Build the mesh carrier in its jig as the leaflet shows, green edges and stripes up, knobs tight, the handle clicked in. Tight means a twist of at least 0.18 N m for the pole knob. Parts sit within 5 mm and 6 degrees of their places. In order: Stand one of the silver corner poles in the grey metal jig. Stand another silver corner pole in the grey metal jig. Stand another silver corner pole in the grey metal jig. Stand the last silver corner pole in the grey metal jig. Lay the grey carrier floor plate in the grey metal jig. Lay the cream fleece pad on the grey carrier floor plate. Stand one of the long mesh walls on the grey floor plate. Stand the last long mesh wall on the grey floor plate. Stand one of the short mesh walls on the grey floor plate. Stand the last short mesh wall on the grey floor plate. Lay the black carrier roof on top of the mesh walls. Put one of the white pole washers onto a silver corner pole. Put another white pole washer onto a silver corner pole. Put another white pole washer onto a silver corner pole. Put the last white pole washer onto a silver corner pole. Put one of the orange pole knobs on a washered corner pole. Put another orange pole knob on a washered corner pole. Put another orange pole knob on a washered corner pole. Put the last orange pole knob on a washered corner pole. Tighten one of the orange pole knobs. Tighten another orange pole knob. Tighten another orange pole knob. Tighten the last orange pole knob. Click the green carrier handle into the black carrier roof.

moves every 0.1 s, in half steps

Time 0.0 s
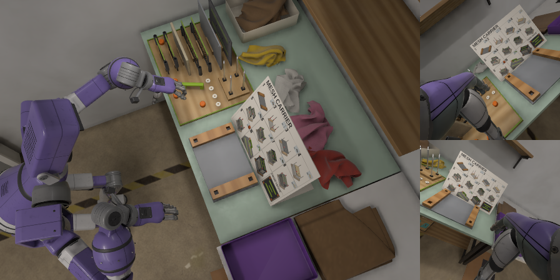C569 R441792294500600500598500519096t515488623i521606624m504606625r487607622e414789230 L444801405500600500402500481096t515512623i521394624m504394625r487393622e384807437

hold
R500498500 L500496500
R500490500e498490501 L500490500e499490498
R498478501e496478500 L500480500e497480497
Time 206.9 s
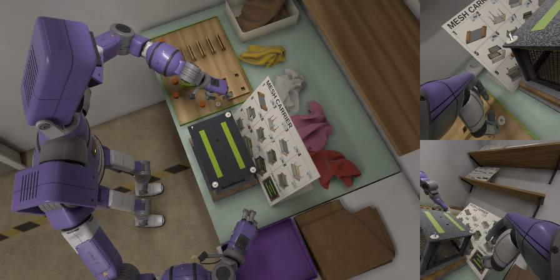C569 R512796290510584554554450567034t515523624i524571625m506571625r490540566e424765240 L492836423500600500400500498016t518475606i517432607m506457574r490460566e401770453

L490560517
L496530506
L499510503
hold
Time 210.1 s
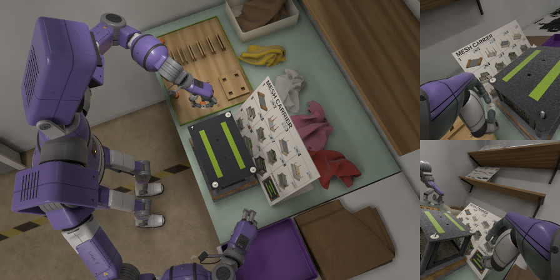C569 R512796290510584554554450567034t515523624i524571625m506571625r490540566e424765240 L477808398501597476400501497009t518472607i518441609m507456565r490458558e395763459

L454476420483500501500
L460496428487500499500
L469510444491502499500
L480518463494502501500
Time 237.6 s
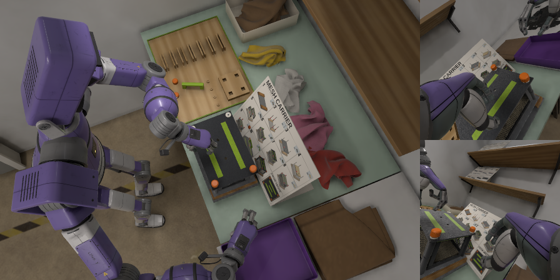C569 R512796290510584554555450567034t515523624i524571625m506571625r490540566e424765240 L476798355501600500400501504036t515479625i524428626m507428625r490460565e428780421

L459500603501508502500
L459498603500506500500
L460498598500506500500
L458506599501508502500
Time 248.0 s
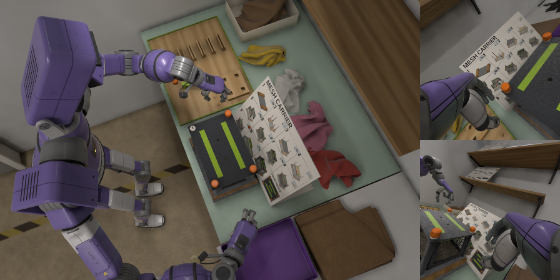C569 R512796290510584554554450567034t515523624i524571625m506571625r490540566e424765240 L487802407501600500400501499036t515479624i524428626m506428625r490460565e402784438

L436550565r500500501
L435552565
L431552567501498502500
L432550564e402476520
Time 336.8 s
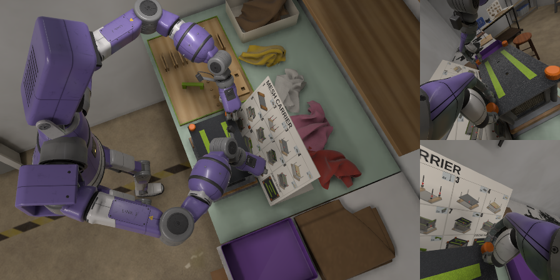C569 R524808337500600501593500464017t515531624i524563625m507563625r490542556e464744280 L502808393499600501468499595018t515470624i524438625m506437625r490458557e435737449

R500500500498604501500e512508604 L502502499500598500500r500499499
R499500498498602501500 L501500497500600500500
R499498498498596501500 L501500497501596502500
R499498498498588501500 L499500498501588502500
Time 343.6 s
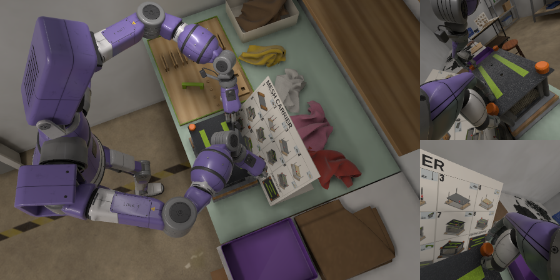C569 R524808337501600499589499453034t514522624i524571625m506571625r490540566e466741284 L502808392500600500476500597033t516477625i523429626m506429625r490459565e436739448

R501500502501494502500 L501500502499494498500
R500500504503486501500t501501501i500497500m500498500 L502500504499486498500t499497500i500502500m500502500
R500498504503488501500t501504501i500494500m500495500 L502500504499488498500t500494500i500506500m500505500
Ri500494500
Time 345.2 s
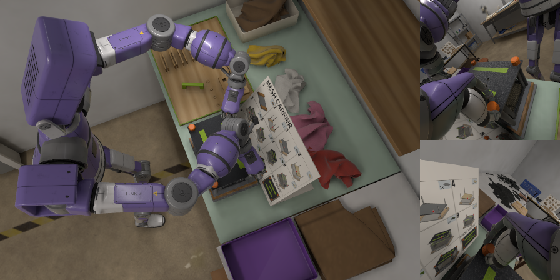C569 R524808337500600501551501414016t507530623i525558625m507564625r490540560e466743300 L502808393500600499531501595017t521469624i524435626m506439625r490459561e446742436

R497500499498540501500t515525492m499485494r500501497 L496502502502540499500t493477491
R495502498498536501500 L496502502502536499500t492478492r500499497
R495502498500532500500 L496502502502532499500e522494464
R495502498501530502500t514525491i498494497m498484493r500501498 L496502502503530501500t490478492i497516495
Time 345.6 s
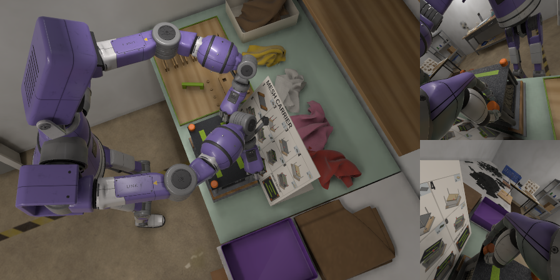C569 R524808337500600500529500404015t510531624i524556625m507565626r490541558e465744310 L502808393501600499552501585016t522468624i525435626m505439624r490459557e450741428

R495502498501520502500 L497502503503520501500t489478491r500499499
hold
Rt514525491i498494498r500501499
Lt487479492r500499499
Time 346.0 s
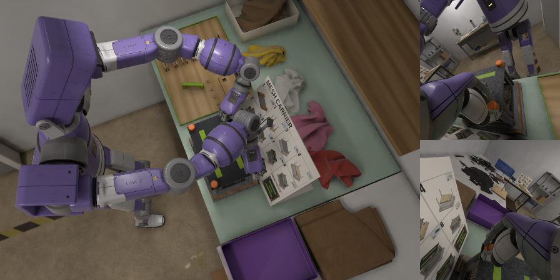C569 R525808337500600501519501402012t519533624i524556624m506565625r490542556e464744313 L502808393500600499561501579016t522468624i525435626m505439624r490458556e452741425

Rt503519493m500485494r500501500 Lt489482493i497514495m501507497
Rt495501500i500499500m500495499 Lt495492498i499506499m501503499
Rt492487504i501503500m500503501r500499500 Lt501500500i500499500m500499500r500501501
Rt492487504i501504501m500504501r500499500 Lt500501500
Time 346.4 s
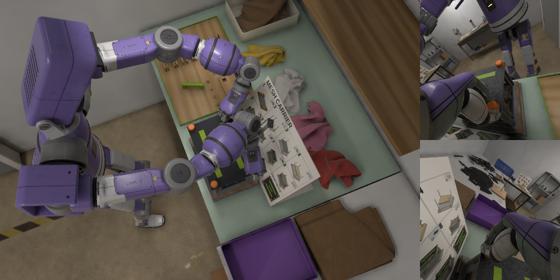C569 R525808336500600500518501402001t526543621i523554624m506563625r490543556e464744313 L502808393500600499562501579017t523468624i525434626m505439624r490457555e452741425

Rt492488503i500504500m500504500 Lt499502500i500499500m500498500
Rt492488503i500503500m500504500 Lt499503500i500498500m500497501
Rt491485503i500506500m500505500r500500501 Lt499505500i500496500m500494501
Rt488481502i500511501m500506500r500499505 Lt496507500i499495499m501491501r500501504
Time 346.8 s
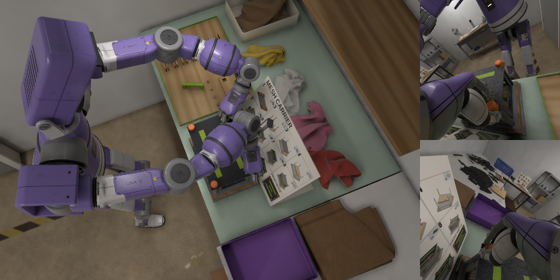C569 R524808337499600501517501402018t522531624i524560624m506569625r490542556e464744313 L502809393500600500562500579024t522472624i525431626m504435625r490458556e452741425

Rt489485500i500512501m500503500r500498506 L500500500t495506500i499497499m501491500r500502506
Rt496494500i500511501r500498506 Lt495504500m502495500r500502506
Rt500501500i500505501r500499505 Lt496502500m501499500r500501506
Ri500500501r500500504 Lm501502500
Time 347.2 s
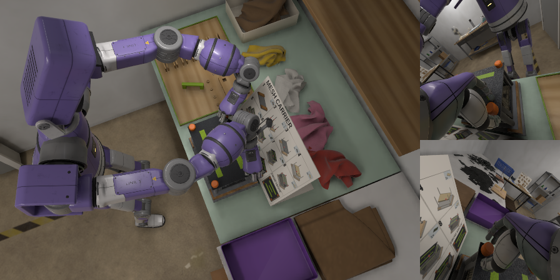C569 R524808337499600501518501402038t514520624i524573625m506572625r490540563e464744313 L502809393500600500562500579035t517477624i524428625m506427625r490460563e452741425

Ri500498500
hold
Rr500500501
R500500500500498500500t500501500m500499500
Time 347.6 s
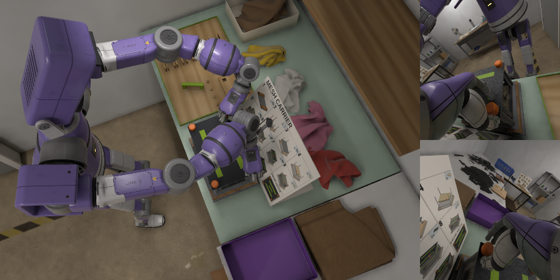C569 R524808337499600501518501402034t515522624i524571625m506572625r490540566e464744313 L502808393500600500562500579034t515478624i524428625m507429625r490460566e452741425

R500500500500482500500t500503500i500498500m500498500
R502500499500458500500t500500501i500499500m500499500e513494444
R503500497499428498500
R501502497499406498500t500499500i500501500
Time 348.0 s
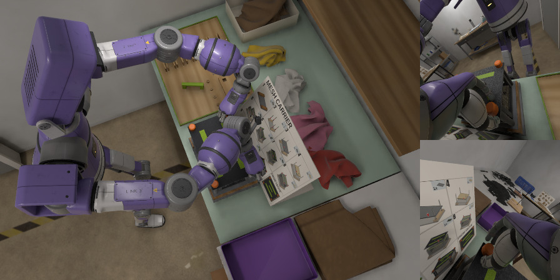C569 R524808337500600500556500417033t515522625i524570625m506570625r490540566e466743301 L502809393500600500562500579034t515478624i524428625m507429625r490460566e452741425

R497500499500414500500e502484408
R497500499501434502500
R498500501501460502500
hold
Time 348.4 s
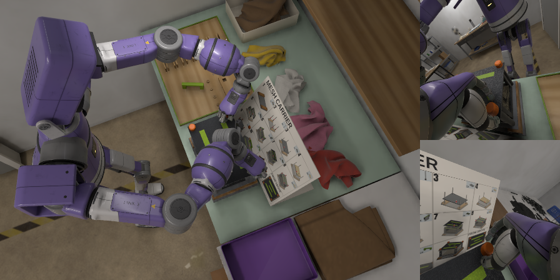C569 R524808337500600499585500448033t515523624i524571625m506570625r490540566e466741286 L502808393500600500562500579034t515478624i524428625m507429625r490460566e452741425

R500500500502498499500
hold
hold
R503500501
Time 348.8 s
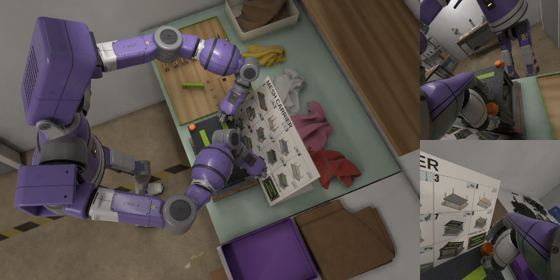C569 R524808337500600500585500448033t515523624i524571625m506570625r490540566e466741285 L502808393500600500562500579034t515478624i524428625m507429625r490460566e452741425

Rt500503500i500497500m500497500
Rt500505500i500495500m500495500
R500498500m500495500
Rt500504500i500495500m500495500
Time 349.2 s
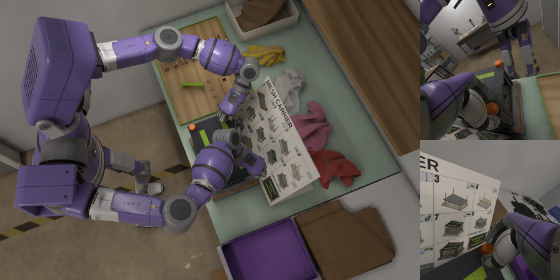C569 R524808337500600500585500448024t515527624i524566625m506566625r490540566e466741286 L502809393500600500562500579034t515478624i524428625m507429625r490460566e452741425

R500500500t500504500i500495500m500495500
Rt500499500i500495500m500495500
R500500500500504500500t500499500i500495500m500499500
R500500500500524500500t500502500i500499500m500498499
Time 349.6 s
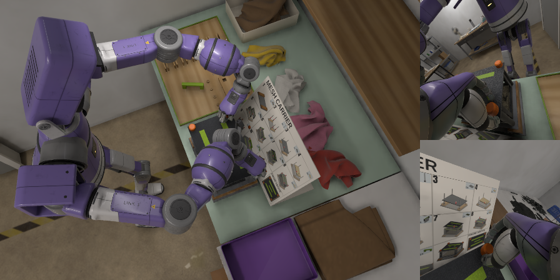C569 R524808337500600500583500445022t515526625i524561626m506563626r490540566e466741286 L502808393500600500562500579034t515478624i524428625m507429625r490460566e452741425

R498500501500544500500t501513497i499497499m500495498r500500499
R498500501498552501500t502521494i498493497m500491496r500500497e503506553
R500500500498550501500
R500500500500546500500i498492497m500490496r500500497
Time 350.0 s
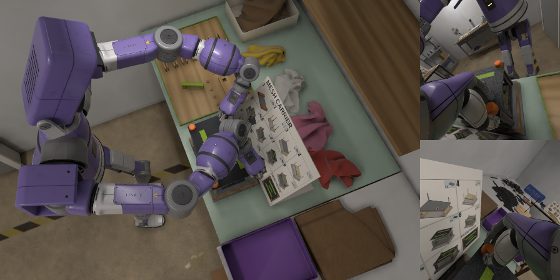C569 R524808337500600500558500418018t511529624i524561625m507563626r490540563e467743296 L502809393500600500562500579034t515478624i524428625m507429625r490460566e452741425

R499500498500542500500t506520494i498491497m499488495r500500497
R499500498500538500500t508522493i498491497m499486494
R497500499500536500500t510524492i498490497m499485494r500500497
R497500499500530500500t512525492i498491497r500501497
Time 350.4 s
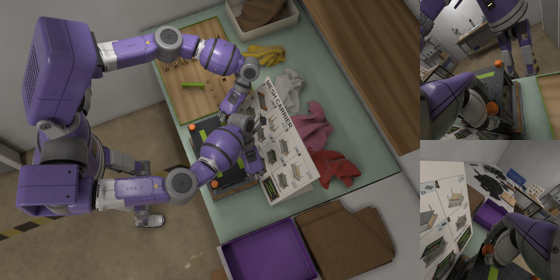C569 R524808337500600500533500406017t509529624i524559625m507564626r490540560e466744305 L502809393500600500562500579034t515478624i524428625m507429625r490460566e452741425

R497500499498524501500
Rt513525491m498484493r500501498
R497500499500504500500
Rt514525491r500501498
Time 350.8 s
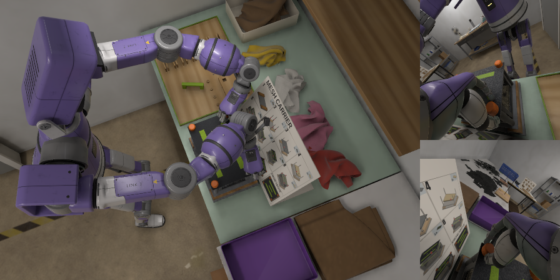C569 R524808337500600500525500403017t510530624i524560625m507563626r490541557e465744310 L502809393500600500562500579034t515478624i524428625m507429625r490460566e452741425

hold
Rt511519494i498492497m499488495 Lt500501500m500499500
Rt503506499i499497499m500496499r500500501 L500498500
R500498500t499500500i500501500m500501500r500499501
Rt500499500i500501500m500502500 L500498500
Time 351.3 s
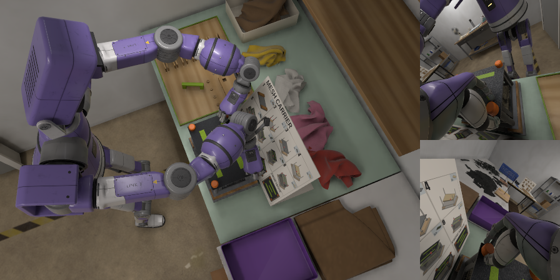C569 R524808337500600500525500403020t509528624i524561625m507565626r490541557e465744310 L502808393500600500562500579036t515479624i524428625m507428625r490460566e452741425

Rt500499500i500502500m500502500
R500498500t501498500i500502500m500502500 L500498500
R500494500t502495500i500506500m500505500r500500502 L500496500
R500490500t504492500i500511500m500507499r500499505 L500492500
R500486500t504495500i499509500r500499506 L499486498
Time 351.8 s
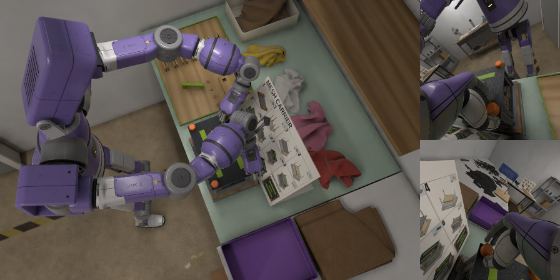C569 R524806337500600500525500403030t511524624i525568625m507570626r490541559e465744309 L502807393500600500562500579036t515479624i524428625m507428625r490460566e452741425

R499478498t503498500i499505500r500499506 L500476500
R498470496500498500500t502500500i499500500r500500504e506478484 L497470503t500499500
R497470488500486500500 L487478521500490500500t500494500i499502500m500502500
R492476477500468500500t501500500 L474488540500478500500t500499500i499500500m500499500
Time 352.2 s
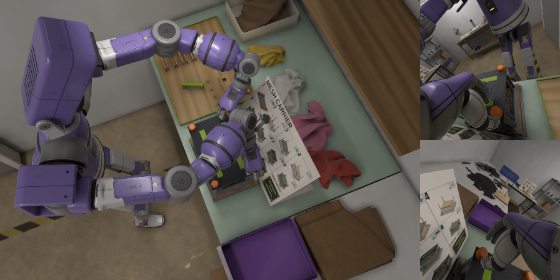C569 R524801336500600500529500404036t514521624i524572625m507573625r490540565e467740305 L501802395500600500559500580034t515477624i524429625m507428625r490460566e450738430

R486478462500448500500r500500501 L457494558500466500500t500494499i500503500m500503500e440488593
R483474451500434500500 L448494571500462500500t500502500i500499500m500500501
R479474441501428502500 L442510577498464501500
R477476442501426502500 L441530576498470501500m500499500
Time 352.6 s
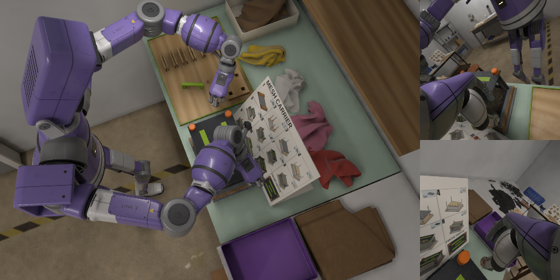C569 R520795326500600500568500427036t514521624i523572625m507573625r490540566e466736279 L490802409500600500537500593032t515476624i523429625m507429626r490460566e435736450

R478478444501426502500e462468377 L445542574500476500500
R478478444500426500500e452468384 L446552571500482500500
R478482444500428500500e442476392 L447556569498484501500
R477484447501428502500e434480402 L449554568500484500500
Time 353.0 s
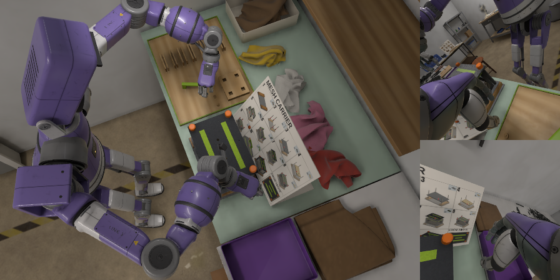C569 R515791314501600499597499475036t515521624i523572625m507573625r490540566e455730254 L478813425500600500522500598034t515477624i523428625m507429625r490460566e420739460

R479484446501428502500e429482411 L450554565500484500500
R481486445501426502500e427482422 L451554563500484500500
R480492443501426502500e430486434 L453558562501486502500
R483488444503428501500e438486448 L458554559500486500500
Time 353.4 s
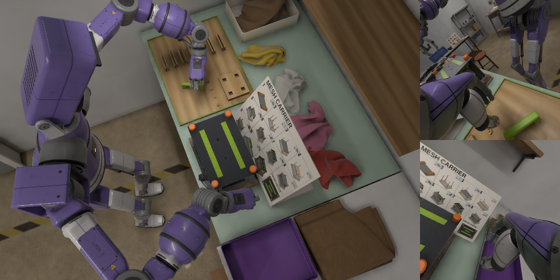C569 R510788302500600499596500530036t515521624i523572625m507573625r490540566e440726237 L468825438500600500510500599034t515477624i523428625m507429625r490460566e411741464

R485496454503442501500e457492466 L468550542500490500500
R491498469502460499500 L484538522
R497500484500478500500 L496522511502498499500
hold
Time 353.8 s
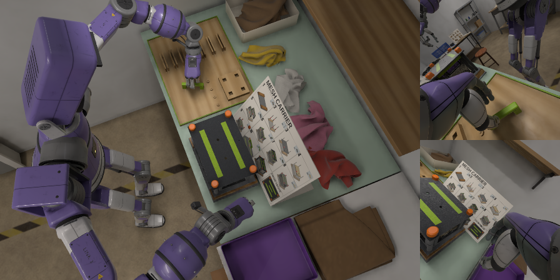C569 R508787295501600500581500559036t515521624i523572625m507573625r490540566e433725231 L463833445500600500505500600034t515477624i523428625m507429625r490460566e408744464

hold
hold
hold
R500500500 L498520501
L496538502499502503500
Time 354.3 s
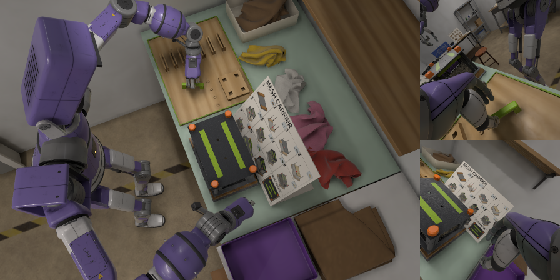C569 R508787295500600500581500559036t515521624i523572625m507573625r490540566e433725231 L463833445501600500505500600034t515477624i523428625m507429625r490460566e409744464

L496542502
L496534502t500498500i500502500m500503500
L496522502t500492500i500508500m500508500
Lt500488500i500511500m500512500
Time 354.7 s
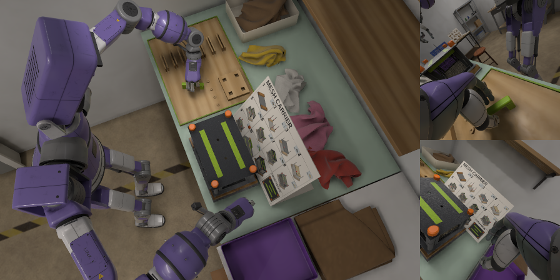C569 R508787295500600500581500559036t515521624i523572625m507573625r490540566e433725231 L462842445499600500506500600029t515475624i523431625m507432625r490460566e411749461

L501502502t500495500i501506500m500504500
Lt501489497i500505499m499505498r500500499
Lt502475490i498512496m499512494r500500498
Lt505461480i497520492m499520490r500500497
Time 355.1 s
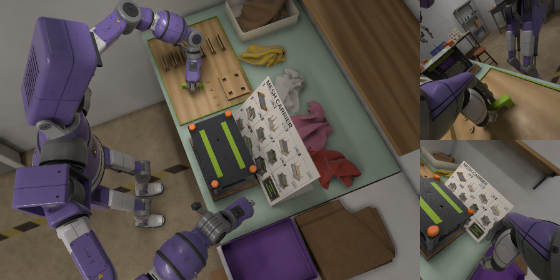C569 R508787295500600500581500559036t515521624i523572625m507573625r490540566e433725231 L462842445499600500506500600012t516465623i524438625m506439624r490460565e411749461

Lt505462479i497521491m499521490r500500497
L500494500i497521491r500500497e503490501
L500474500t505462479r500500497
L499450498500498500500t505464480i496519492m500519490r500500497
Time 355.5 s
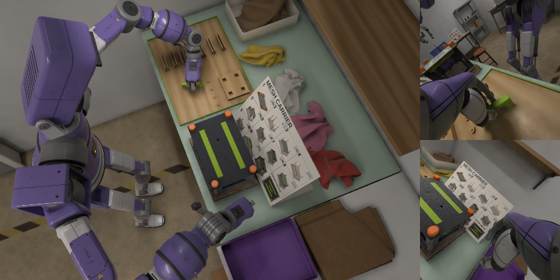C569 R508787295500600500581500559036t515521624i523572625m507573625r490540566e433725232 L462840445500600500506500600010t516464623i525440625m504440624r490460561e411747462

L501438487500488500500t504466483i496517493m501517492r500499497
L509432475500474500500t503469485i496515494m502515493r500499497
L512438462498460501500t503472488i496514495m502513494
L516448456500450500500t502475489i497513495m502512494r500499498
